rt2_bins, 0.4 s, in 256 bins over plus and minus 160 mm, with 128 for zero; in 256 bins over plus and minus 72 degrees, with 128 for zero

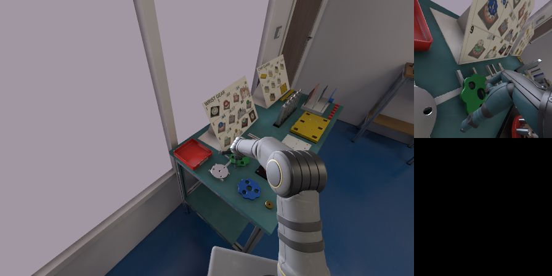R 583 131 831, -3 -4 -100, 99 -12 -2, 77, tips 13 -12 103, 17 35 54, 3 119 95. Base. Camera 21 176 1482, 72 15 -68, 20 -98 0

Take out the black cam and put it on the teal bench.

0 128 120 190 128 128 129 11 128 128 128 128 128 128 128 128 128 128 128 128
